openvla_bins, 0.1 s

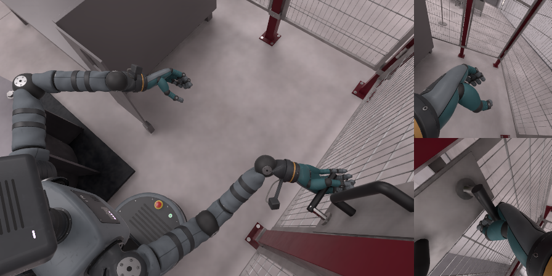R 378 127 639, 83 -9 -55, 52 50 70, 0, tips 13 47 122, 21 46 124, 4 49 125, -12 47 120, -28 49 110. L -79 -161 833, 77 52 38, -38 84 -39, 52, tips 15 -13 124, 21 -80 125, 4 -80 126, -12 -81 122, -28 -83 110. Camera 1576, -5 -35 -94

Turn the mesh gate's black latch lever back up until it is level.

128 128 128 128 128 128 0 128 128 128 128 128 128 128 128 128 128 128 128 128 128 128 128 128 128 128 128 128 137 128 128 128 128 128 128 128 128 128 128 128 128 128 128 128
